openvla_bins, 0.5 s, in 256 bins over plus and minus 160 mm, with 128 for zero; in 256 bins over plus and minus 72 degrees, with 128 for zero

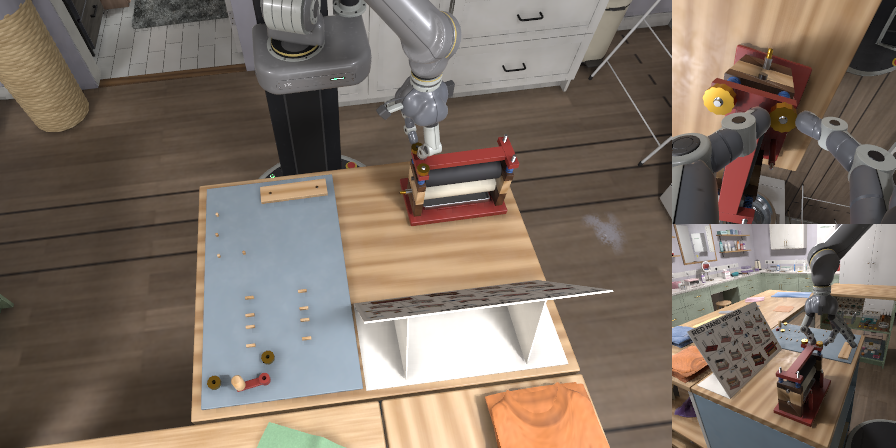R 182 -179 1125, 5 54 84, -37 -77 52, 22, tips 0 -25 176, 30 117 163, 0 21 177, -30 117 164. Base. Camera 1055, -4 -54 -84

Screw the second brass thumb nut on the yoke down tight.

129 128 128 133 183 213 10 128 135 125 128 118 135 128 119 123 128 119 134 128 128 128
